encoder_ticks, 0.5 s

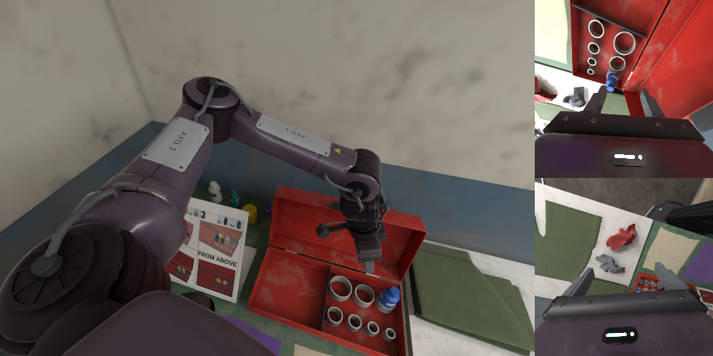R joints 15 130 -2 134 -70 38 89, 319 -353 412, 0 0 -100, -71 71 0, 110. L joints 97 36 -111 104 -55 -4 107, 505 80 217, 20 -23 -95, 76 65 0, 61. Torso joints 852. Base. Head 43 43. Camera 116 55 769, 53 50 -68, 68 -73 0
2222,3529,2022,3572,1249,2477,3063,110,3152,2463,781,3231,1423,2000,3264,61,852,0,0,2048,2536,2537

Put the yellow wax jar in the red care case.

2222,3531,2023,3571,1248,2479,3062,110,3245,2675,764,3349,1341,2052,3220,65,851,0,0,2048,2536,2538
